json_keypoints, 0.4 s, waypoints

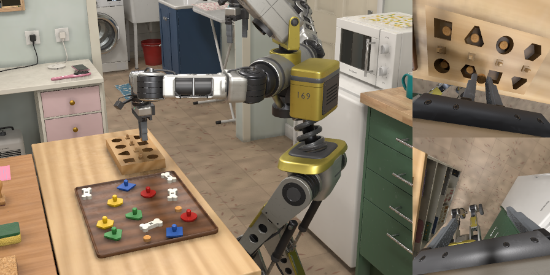R 378 -278 347, 0 0 -100, 0 -100 0, 110. L 480 225 77, -1 0 -100, 79 -61 -1, 20. Base. Camera -745 1698 800, 51 -78 -36, -84 -54 -3
{"right": {"points": [378.1, -277.7, 466.6, 378.2, -212.8, 346.5, 378.2, -342.8, 346.6]}, "left": {"points": [480.7, 224.6, 197.1, 495.6, 212.6, 77.0, 463.9, 236.9, 77.2]}, "base": [0.0, 0.0, 0.000]}

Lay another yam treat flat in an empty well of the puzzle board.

{"right": {"points": [378.0, -277.8, 466.4, 378.0, -212.8, 346.4, 378.0, -342.8, 346.4]}, "left": {"points": [505.8, 200.6, 195.5, 519.9, 189.6, 75.5, 491.6, 211.4, 75.5]}}
